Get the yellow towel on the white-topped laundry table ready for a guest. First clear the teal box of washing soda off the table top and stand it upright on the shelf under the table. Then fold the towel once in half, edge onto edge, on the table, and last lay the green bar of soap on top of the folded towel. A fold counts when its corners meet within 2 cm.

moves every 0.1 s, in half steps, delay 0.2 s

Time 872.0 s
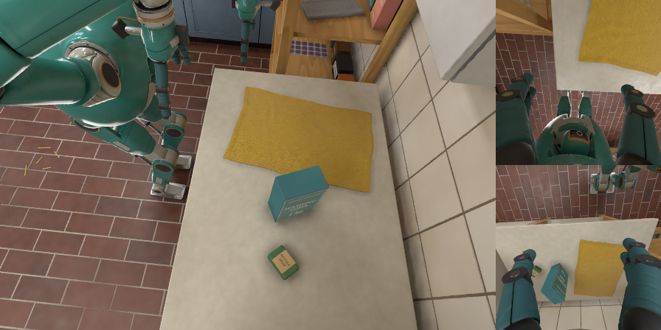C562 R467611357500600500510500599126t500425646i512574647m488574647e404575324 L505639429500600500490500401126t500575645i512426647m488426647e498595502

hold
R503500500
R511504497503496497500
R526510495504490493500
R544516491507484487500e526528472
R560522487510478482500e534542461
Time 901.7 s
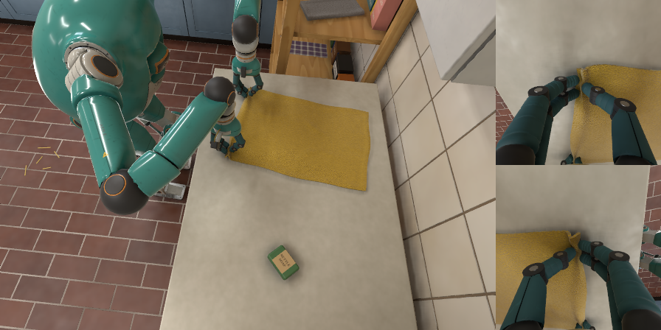C562 R492683364506600499403506525003t500487645i512507647m488508647e444634306 L507682420506600498597494475002t500514645i512494647m488496647e502608494

Rm500494500 Lt500488495i500509495m500510495
Rt500505498i500496498m500496498 Lt500480491i500515492m500516492
Rt500514495i500491495m500491495 Lt500478490i500516492m500516491
Rt500522490i500486492m500486492
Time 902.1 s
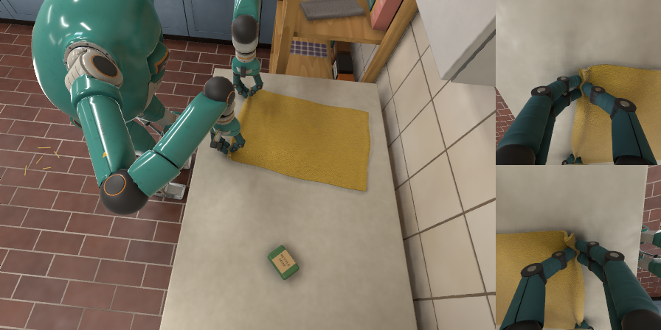C562 R492683364506600499403506525001t500485646i512503647m488504647e444634306 L507682420506600498597494475000t500514645i512497646m488498647e502608494

Rt500522489i500484491m500485492 Lt500480490
hold
Rt500521490
Ri500485492
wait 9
R492488500 L494488503
R486468503500500500500 L487468504500500500500
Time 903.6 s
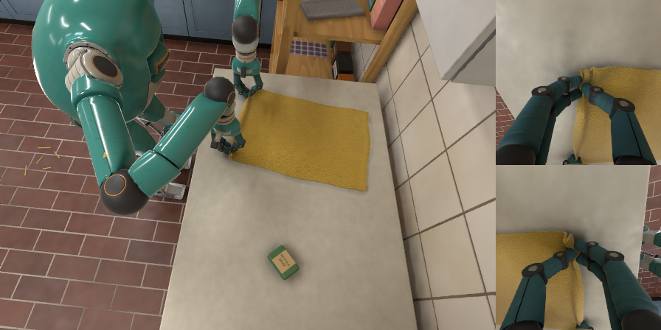C562 R492683364506600499403506525000t500488645i512502646m488503646e444634306 L507682420505600498597494475000t500512645i512498646m488499646e502608494

R480442505500500497500 L482442504500500497500
R473424507499500496500 L474426508499500496500
R470416507 L472418508499500496500
R470414507500500497500 L472414508500502497500
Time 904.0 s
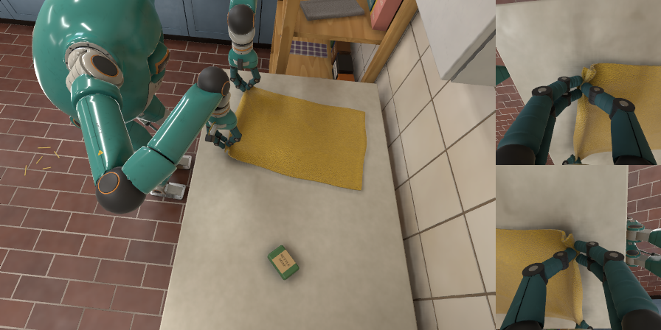C562 R489674365507600498403507525000t500488645i512502646m488503646e443631306 L504673421507600498597493475000t500512645i512498646m488499646e501604495

R470412507499500496500e490444501 L472414508500502497500e490476504
R469412508e491440506 L472414508499500496500e474444511
R469412508499500499500e493444507 L472414508499500496500e466430511
R469414508499500496500e494450508 L470414507499500496500
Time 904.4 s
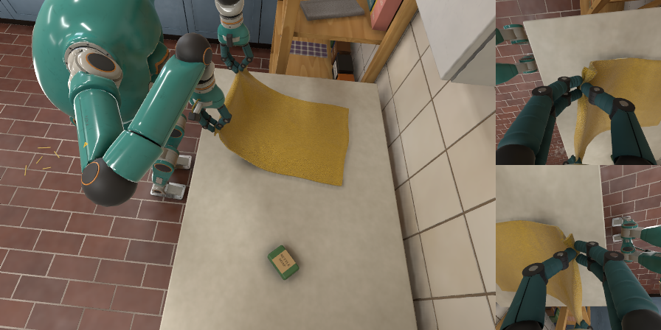C562 R482652367511599497404511525000t500488645i512502646m488503646e441617306 L497652423510599497596489475000t500512645i512498646m488499646e496592499

R472424505e496456510 L473426507500500497500
R479438504500500497500e496468507 L480438505500500497500
R489464503e496480504 L490464504
L496488501
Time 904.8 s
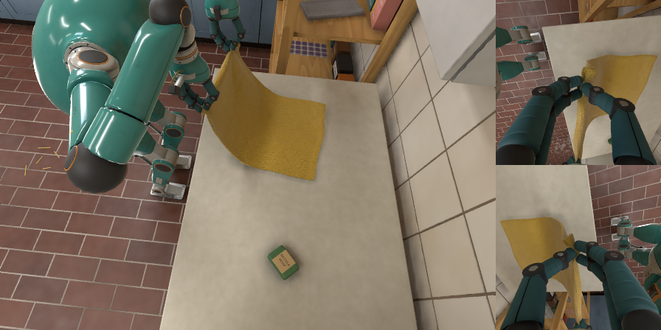C562 R477637368513599497404514525000t500488645i512502646m488503646e440609308 L491637424513599496596486475000t500513645i512498646m488499646e491583501

hold
hold
R500500500
hold
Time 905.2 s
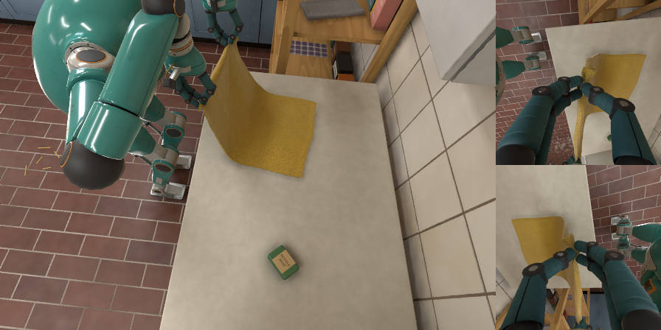C562 R476634368514599497404514525000t500488645i512502646m488503646e440607308 L490634424513599496596486475000t500513645i512498646m488499646e490581501

hold
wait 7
R526506495499502499500 L528506495
R554514489e511502503 L558512488500502497500
R571520484499502499500 L577520484499502496500
